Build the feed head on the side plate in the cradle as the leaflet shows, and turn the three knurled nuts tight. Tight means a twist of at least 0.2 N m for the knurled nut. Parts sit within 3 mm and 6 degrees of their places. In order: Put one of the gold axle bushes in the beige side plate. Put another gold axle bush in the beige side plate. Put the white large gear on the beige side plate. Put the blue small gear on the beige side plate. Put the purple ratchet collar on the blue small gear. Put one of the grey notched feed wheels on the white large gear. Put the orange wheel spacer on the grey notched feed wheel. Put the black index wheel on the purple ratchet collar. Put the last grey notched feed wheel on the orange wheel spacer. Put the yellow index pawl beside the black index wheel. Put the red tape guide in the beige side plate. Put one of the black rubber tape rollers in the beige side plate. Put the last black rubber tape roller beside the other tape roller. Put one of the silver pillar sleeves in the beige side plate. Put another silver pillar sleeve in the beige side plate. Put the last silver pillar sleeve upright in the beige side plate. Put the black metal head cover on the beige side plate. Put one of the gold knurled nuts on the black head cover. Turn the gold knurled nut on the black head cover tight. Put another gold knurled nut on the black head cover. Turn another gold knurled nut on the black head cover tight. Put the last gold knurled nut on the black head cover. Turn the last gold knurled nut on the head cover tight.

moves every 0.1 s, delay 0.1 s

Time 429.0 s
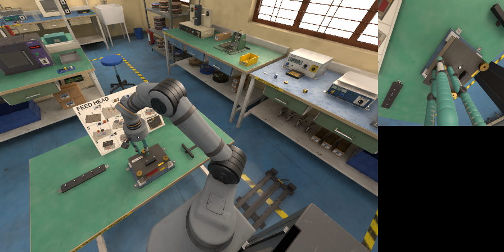C547 R436674366500600500587500550036e481570341

R500500500500441500500
R500501500500441500500
R500501500500441500500
R500500500500441499500
R500499500500441499500
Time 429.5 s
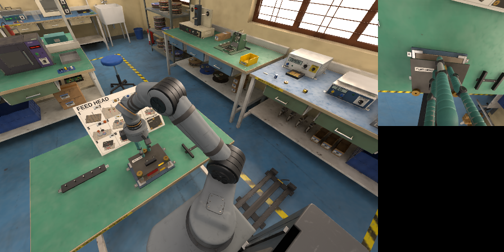C547 R436674366500600500493500600036e480570341

R500500500500440500500e501501500
R500500500500440500500
R501500500500441500500
R499500500500441500500
R500500500500441499500
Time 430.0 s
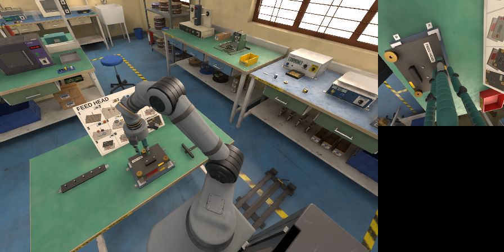C547 R436674366500600500407500538036e480569341

R500499500500440500500
R500500500500444500500
R500500500501465500500
R500500500
hold
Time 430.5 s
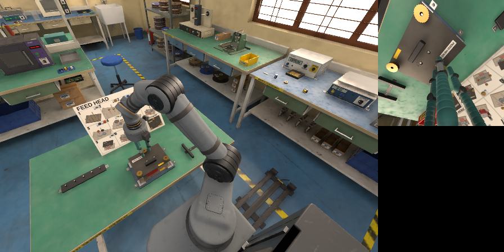C547 R436674366500600500411500454036e479568341

hold
R500500500500525500482e502503499
R500500500499549500500
R500500500500559500500
R500500501500560500500
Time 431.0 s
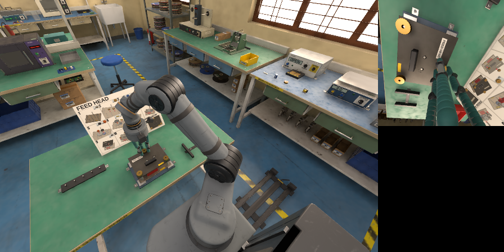C547 R436674366500600500400500499027e480568341

R500500500500559500500
R500500500500559500500e501503500
R500500500500560500500
R500500500500560500500
R500500500500560500490
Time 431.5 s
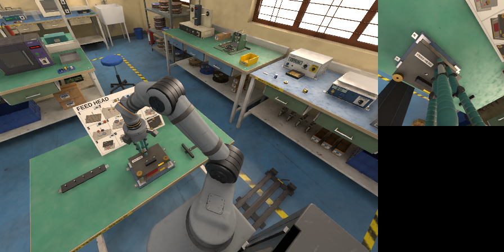C547 R436674366501600500455500589025e480569341

R500500500500559501500e503505500
R500500500500559501500
R500500500500559500500
R500500500500560500500
R500500500500559500500
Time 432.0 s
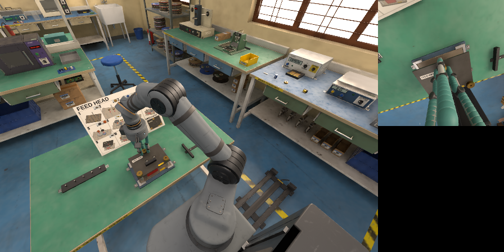C547 R436674366500600500561500579025e480571341

R500500500500560500500
R500500500500560500500e503503499
R500500500501560500500
R500500500501559500500
R500501500500559500500
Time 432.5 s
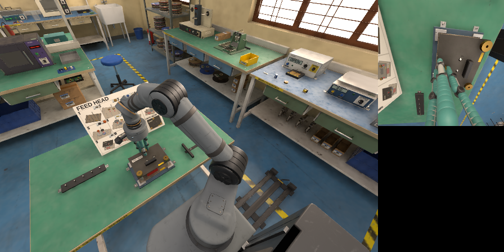C547 R436674366500600500598500480025e481571341

R500501500500560500500e503505499
R500501500500560500500
R500501500500560500500
R500500500500560500500
R500500500500559500500
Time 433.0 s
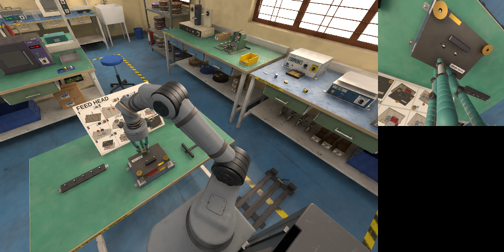C547 R436673366500600500525500403025e482572340

R500500500500560500500
R500500500500551500514
R500500500500509500510
R500500500500466500500
R500500500500444500500
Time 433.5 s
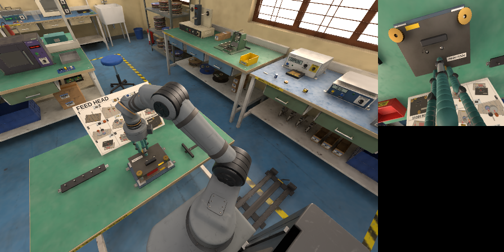C547 R436673366500600500465500406035e482573340

R500500500500440500500e500501501
R500500500500440500500
R500500500500441500500
R499500500500440500500
R500500500500440500500
